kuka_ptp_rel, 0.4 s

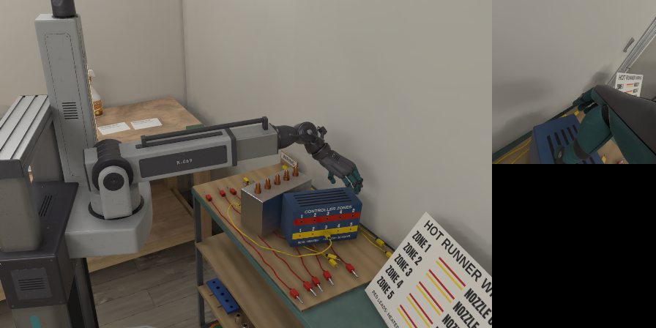R joints -10 92 116 -29 -55 66, 783 65 1056, 28 14 -95, 73 -67 11, 79, tips 15 1 122, 21 94 122, 4 94 123, -12 95 120, -27 91 103. Torso joints 704. Base. Camera 249 -1257 1884, 13 87 -48, 99 -14 1

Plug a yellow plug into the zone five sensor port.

PTP_REL {A1 1.80, A2 0.67, A3 3.1, A4 9.37, A5 1.95, A6 -21.01}
GRIP(89.8)
SET_thumb({thumb_x -0.1, thumb_y -1.8, thumb_z 0.0})
SET_index({index_x 0.0, index_y 1.3, index_z -0.2})
SET_middle({middle_x 0.0, middle_y 1.7, middle_z 0.0})
SET_ring({ring_x 0.0, ring_y 1.5, ring_z 0.1})
SET_little({little_x -0.9, little_y 3.5, little_z -1.2})
